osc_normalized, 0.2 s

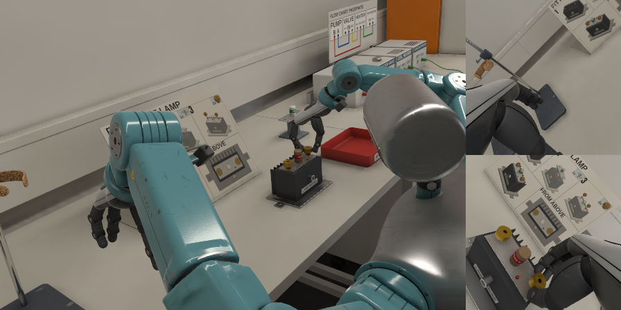R 569 -286 112, 0 -1 -100, 95 31 -1, 22, tips 15 28 124, 24 65 125, 6 65 125. L 429 398 232, 0 0 -100, -100 0 0, 96, tips 15 12 123, 21 -106 124, 4 -106 125. Base. Camera -86 704 603, 64 -67 -39, -75 -65 -10

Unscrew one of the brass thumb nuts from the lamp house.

[0.003, 0.003, -0.003, 0.008, -0.008, -0.650, 0.44, -0.001, -0.014, 0.000, 0.001, 0.020, 0.000, 0.000, 0.018, 0.000, 0.000, 0.000, 0.000, 0.000, 0.000, 0.000, -1.00, 0.000, 0.000, 0.000, 0.000, 0.000, 0.000, 0.000, 0.000, 0.000, 0.000, 0.000, 0.000]
